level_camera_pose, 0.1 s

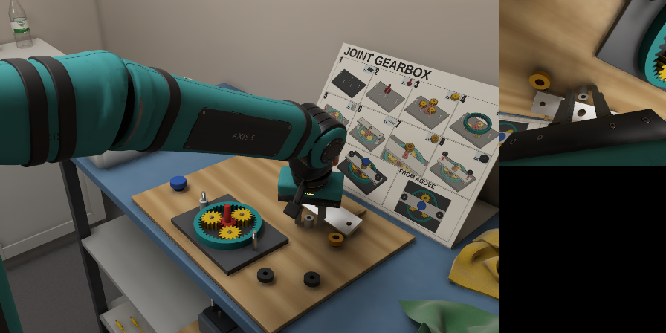R 111 561 741, 6 95 30, -98 0 21, 32. Camera 591, 0 51 86, 100 1 0
R528640435506595530402500521032

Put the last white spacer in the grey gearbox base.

R528640435506595530402500521010
